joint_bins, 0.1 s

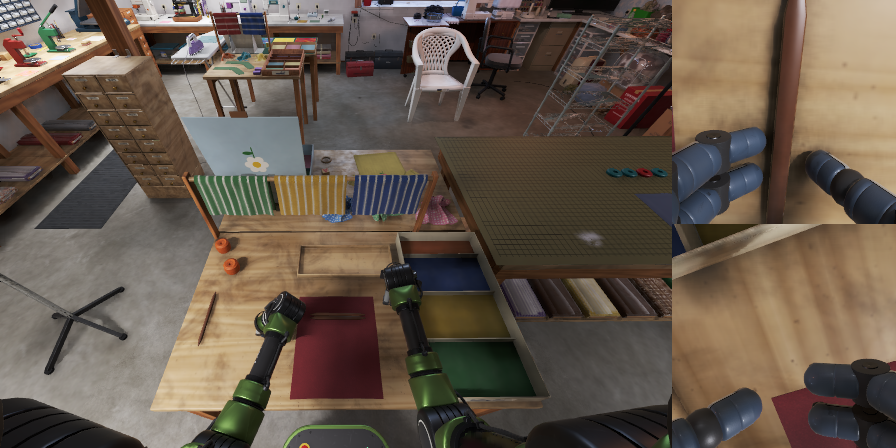R joints -7 4 91 -15 -58 -156, 556 -189 76, 0 1 -100, -97 23 0, 22, tips 0 -20 130, 12 19 131, -12 19 131. L joints -15 -3 89 -39 -96 -77, 429 202 18, 0 0 -100, 2 100 0, 23, tips 0 21 146, 12 -19 146, -12 -19 147. Torso joints 736. Base. Head 0 48. Camera 112 0 941, 67 0 -74, 0 -100 0

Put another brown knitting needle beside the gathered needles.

128 128 128 128 128 128 44 128 128 128 128 128 128 128 128 128 128 128 127 128 128 128 46 128 128 128 128 128 128 128 128 128 128 128 128 128 128 128
